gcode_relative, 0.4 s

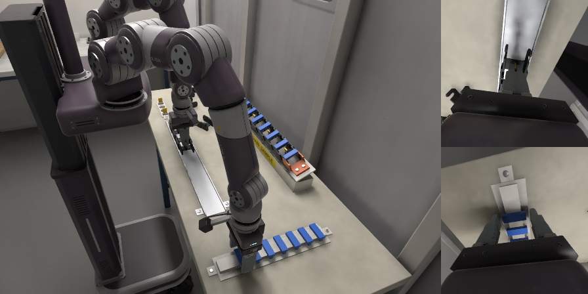R 255 -579 31, 0 0 -100, 1 100 0, 63. L 252 -68 38, 0 0 -100, -100 1 0, 3. Base. Camera 50 -938 658, 30 75 -59, 93 -36 2

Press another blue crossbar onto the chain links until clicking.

T1 G91 G1 X0.4 Y0.0 Z1.0 A0.1 B0.1 C0.0 S36.7
T2 G91 G1 X0.4 Y-0.2 Z1.3 A0.0 B0.0 C0.0 S17.7
